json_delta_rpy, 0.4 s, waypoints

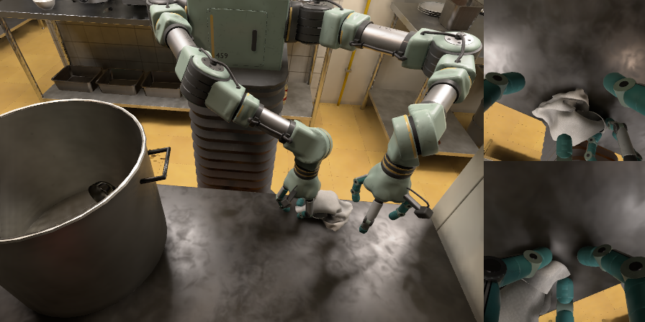R 436 208 15, 0 0 -100, -87 -50 0, 30, tips 0 -22 147, 20 12 147, -20 12 146. L 515 364 124, -1 0 -100, 86 -50 -1, 85, tips 0 50 146, 44 -25 147, -43 -25 147. Camera 960 82 693, -72 -4 -70, -9 100 3

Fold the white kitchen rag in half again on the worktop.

{"right": {"position": {"x": -0.9, "y": 5.3, "z": -1.5}, "rotation": {"roll": 0.0, "pitch": 0.1, "yaw": 0.1}, "grip": 0.11, "thumb": {"thumb_x": 0.0, "thumb_y": 8.3, "thumb_z": 0.0}, "index": {"index_x": -6.4, "index_y": -3.9, "index_z": 0.0}, "middle": {"middle_x": 6.3, "middle_y": -3.7, "middle_z": 0.0}}, "left": {"position": {"x": 0.1, "y": 0.3, "z": 0.0}, "grip": 0.59, "thumb": {"thumb_x": 0.0, "thumb_y": 0.2, "thumb_z": 0.1}, "index": {"index_x": -0.1, "index_y": 0.0, "index_z": 0.1}, "middle": {"middle_x": -0.2, "middle_y": -0.3, "middle_z": 0.1}}}
